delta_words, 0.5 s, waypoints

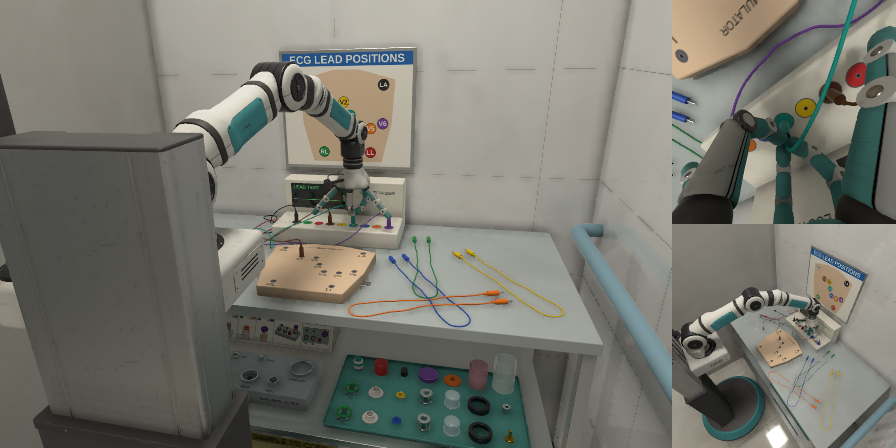R 41 479 1360, 0 100 0, 24 0 97, 4, tips 0 -9 133, 113 -36 129, 7 9 134, -7 8 134, -113 -37 129. Base. Camera 570, -1 35 94, 100 3 0

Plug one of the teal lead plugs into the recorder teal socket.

R down 1 close 4t500509493i495501504m493492493r507491493l505501504 B500500500
